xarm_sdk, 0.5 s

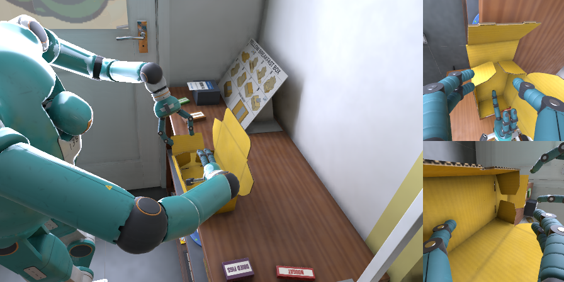R 510 -13 834, 1 81 -58, -7 58 81, 123, tips 0 -70 146, 12 71 147, -12 70 147. L 450 147 869, 37 -35 -86, 93 8 36, 61, tips 0 40 146, 12 -38 147, -12 -38 146. Base. Camera 302 -723 1533, 23 76 -61, 97 -23 8
right.set_servo_cartesian([509.9, -13.4, 834.2, 125.5, 3.7, -178.0])
right.set_gripper_position(831)
right.move_thumb(0.0, -70.0, 146.0)
right.move_index(11.5, 70.5, 146.6)
right.move_middle(-11.5, 70.4, 146.8)
left.set_servo_cartesian([450.4, 146.7, 869.1, 157.2, 20.8, 86.5])
left.set_gripper_position(412)
left.move_thumb(0.0, 40.0, 146.1)
left.move_index(11.5, -38.2, 146.8)
left.move_middle(-11.5, -38.2, 146.2)
base.move(0.0, 0.0, 0.0)

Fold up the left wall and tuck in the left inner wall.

right.set_servo_cartesian([506.9, -15.3, 821.6, 124.8, 3.3, -177.8])
right.set_gripper_position(849)
right.move_thumb(0.0, -92.6, 134.7)
right.move_index(11.5, 70.8, 146.5)
right.move_middle(-11.5, 69.7, 147.0)
left.set_servo_cartesian([492.7, 143.1, 810.8, 180.1, 21.9, 94.9])
left.set_gripper_position(413)
left.move_thumb(0.0, 39.9, 146.1)
left.move_index(11.5, -38.0, 146.1)
left.move_middle(-11.5, -38.5, 146.2)
base.move(-0.1, 0.0, 0.0)
